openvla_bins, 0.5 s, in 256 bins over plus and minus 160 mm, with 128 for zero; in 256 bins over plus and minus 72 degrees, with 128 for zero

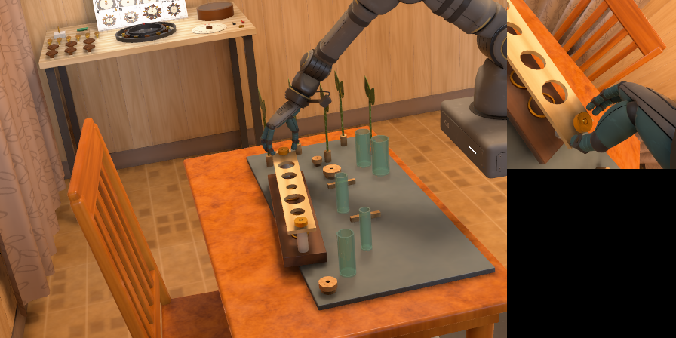R 72 -52 1771, 11 89 43, -95 22 -21, 44, tips 13 12 105, 17 68 106, 4 68 105. Base. Camera 845, -11 -89 -43

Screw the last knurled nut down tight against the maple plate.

128 130 129 124 87 109 116 128 131 128 128 126 128 128 126 128 128 128 128
